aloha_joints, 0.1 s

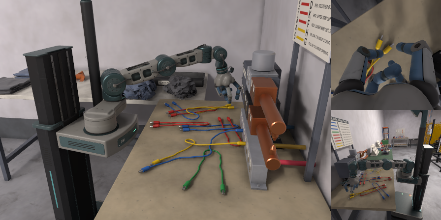R joints -97 60 69 20 11 77 90, 533 514 59, 21 11 -97, 46 -89 0, 25, tips 0 -22 157, 49 0 158, 0 22 157, 23 0 98. Torso joints 553. Base. Camera 758 -962 601, -35 86 -38, 93 36 -2
[-1.698, 1.042, 1.213, 0.346, 0.188, 1.341, 1.567, 0.16, 0.000, -0.022, 0.157, 0.049, 0.000, 0.158, 0.000, 0.022, 0.157, 0.023, 0.000, 0.098, 0.553, 0.000, 0.000, 0.000]

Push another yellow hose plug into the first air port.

[-1.654, 0.984, 1.168, 0.443, 0.181, 1.270, 1.597, 0.16, 0.000, -0.022, 0.157, 0.050, 0.000, 0.158, 0.000, 0.023, 0.157, 0.023, 0.000, 0.099, 0.556, 0.000, 0.000, 0.000]
